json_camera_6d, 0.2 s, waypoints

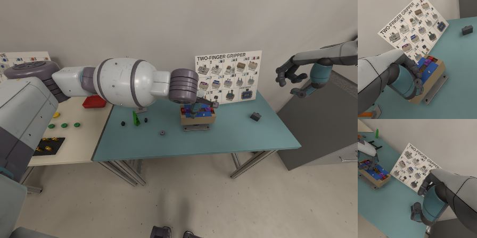R 382 -104 421, 0 63 78, -26 -75 61, 13, tips 24 34 133, 26 82 135, 9 54 93. L 75 -33 580, 1 62 79, -35 74 -58, 22, tips 23 -36 152, 34 -78 154, 9 -79 154. Base. Head 11 51. Camera 560, 0 -63 -77
{"right": {"position": [0.382, -0.104, 0.421], "rotation": [-0.967, 0.202, -0.158, -0.256, -0.749, 0.611], "gripper": 0.013, "thumb": [0.024, 0.034, 0.133], "index": [0.026, 0.082, 0.135], "middle": [0.009, 0.054, 0.093]}, "left": {"position": [0.075, -0.033, 0.580], "rotation": [0.938, 0.267, -0.220, -0.346, 0.740, -0.577], "gripper": 0.022, "thumb": [0.023, -0.036, 0.152], "index": [0.034, -0.078, 0.154], "middle": [0.009, -0.079, 0.154]}, "base": [0.000, 0.000, 0.000], "head": [0.185, 0.885]}

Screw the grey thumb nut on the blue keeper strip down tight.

{"right": {"position": [0.382, -0.104, 0.421], "rotation": [-0.967, 0.202, -0.158, -0.256, -0.749, 0.611], "gripper": 0.014, "thumb": [0.024, 0.034, 0.133], "index": [0.025, 0.082, 0.135], "middle": [0.009, 0.054, 0.093]}, "left": {"position": [0.075, -0.033, 0.580], "rotation": [0.935, 0.273, -0.225, -0.354, 0.737, -0.575], "gripper": 0.021, "thumb": [0.021, -0.034, 0.153], "index": [0.034, -0.074, 0.155], "middle": [0.009, -0.075, 0.155]}, "base": [0.000, 0.000, 0.000], "head": [0.185, 0.885]}
